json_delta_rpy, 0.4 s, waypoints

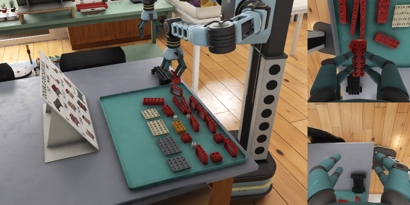R 459 -282 921, 0 0 -100, -98 -21 0, 80, tips 19 -48 131, 19 48 131, -19 48 131, -19 -48 131. L 389 157 877, 0 1 -100, 97 23 0, 19, tips 19 17 130, 19 -17 130, -19 -17 130, -19 18 130. Base. Camera 574 1417 1510, -6 -85 -52, -100 9 -3

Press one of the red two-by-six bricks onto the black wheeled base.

{"right": {"position": {"x": 0.0, "y": -0.3, "z": -0.2}, "grip": 0.72, "index": {"index_x": 0.0, "index_y": 0.8, "index_z": -0.1}, "middle": {"middle_x": 0.0, "middle_y": 0.5, "middle_z": -0.1}, "ring": {"ring_x": 0.0, "ring_y": -1.0, "ring_z": -0.1}}, "left": {"position": {"x": 32.3, "y": -171.7, "z": -8.2}, "rotation": {"roll": -0.4, "pitch": -0.1, "yaw": -0.5}, "grip": 0.03, "thumb": {"thumb_x": 0.0, "thumb_y": -20.1, "thumb_z": -9.0}, "index": {"index_x": 0.0, "index_y": 30.1, "index_z": -16.0}, "middle": {"middle_x": 0.0, "middle_y": 30.1, "middle_z": -16.0}, "ring": {"ring_x": 0.0, "ring_y": -30.1, "ring_z": -16.0}}, "base": {"forward": -0.1, "left": 0.1, "turn_left": 0.0}}
